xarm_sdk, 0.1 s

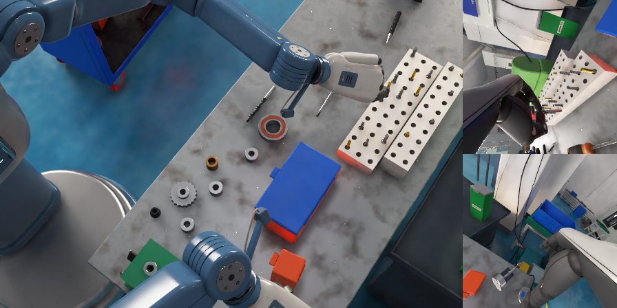R 805 142 303, 0 0 -100, 100 0 0, 136, tips 21 -15 175, 30 148 177, 6 149 178, -18 150 173, -40 147 146. L 640 764 146, -1 67 -74, -97 -18 -14, 0, tips 24 -55 155, 26 -79 156, 10 -64 89, -14 -61 80, -31 -59 73. Camera 822 10 1370, -26 30 -92, 81 59 -3
right.set_servo_cartesian([804.9, 141.7, 303.1, -179.9, 0.2, 90.0])
right.set_gripper_position(850)
right.move_thumb(21.2, -15.4, 175.3)
right.move_index(29.9, 148.4, 177.0)
right.move_middle(5.6, 149.1, 178.0)
right.move_ring(-17.8, 149.7, 172.7)
right.move_little(-39.9, 147.0, 145.9)
left.set_servo_cartesian([639.8, 763.6, 146.5, -169.0, 40.7, -72.4])
left.set_gripper_position(0)
left.move_thumb(24.3, -54.5, 154.5)
left.move_index(26.0, -78.6, 156.3)
left.move_middle(9.5, -63.8, 89.1)
left.move_ring(-14.3, -61.1, 79.9)
left.move_little(-31.4, -59.2, 72.7)

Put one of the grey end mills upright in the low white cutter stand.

right.set_servo_cartesian([804.9, 141.8, 303.0, -180.0, 0.1, 90.0])
left.set_servo_cartesian([666.6, 767.7, 148.4, -171.0, 44.3, -82.7])
left.move_thumb(25.3, -61.2, 151.4)
left.move_index(27.0, -72.0, 152.8)
left.move_middle(9.5, -63.8, 89.7)
left.move_ring(-14.6, -60.7, 79.7)
left.move_little(-30.9, -59.1, 72.8)
